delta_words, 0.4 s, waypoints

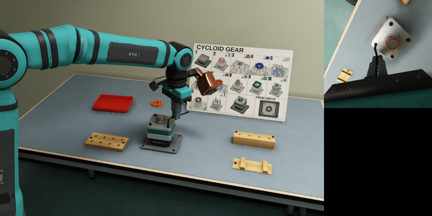R 46 613 1032, 0 100 0, -58 0 82, 4. Camera 749, 0 49 87, 100 1 0

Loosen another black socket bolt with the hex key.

R left 4 down 2 away 4 ccw 9 close 4
